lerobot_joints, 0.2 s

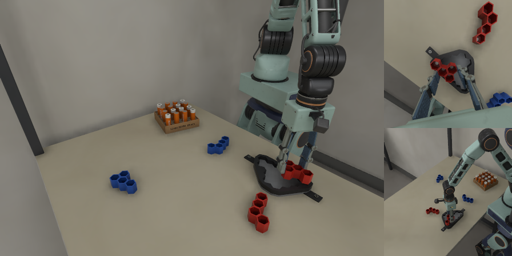R joints -50 30 10 119 -9 32 -7, 253 355 68, 0 0 -100, 95 -31 0, 52. Torso joints 407. Base. Camera 723 664 462, -39 -78 -50, -89 45 0
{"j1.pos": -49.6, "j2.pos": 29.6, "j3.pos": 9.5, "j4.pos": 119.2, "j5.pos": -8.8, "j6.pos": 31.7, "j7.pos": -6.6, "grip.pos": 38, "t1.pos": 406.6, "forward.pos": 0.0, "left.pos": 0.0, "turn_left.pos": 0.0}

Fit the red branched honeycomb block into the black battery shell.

{"j1.pos": -49.5, "j2.pos": 29.7, "j3.pos": 9.6, "j4.pos": 120.1, "j5.pos": -9.0, "j6.pos": 30.7, "j7.pos": -6.8, "grip.pos": 31, "t1.pos": 406.6, "forward.pos": 0.0, "left.pos": 0.0, "turn_left.pos": 0.0}
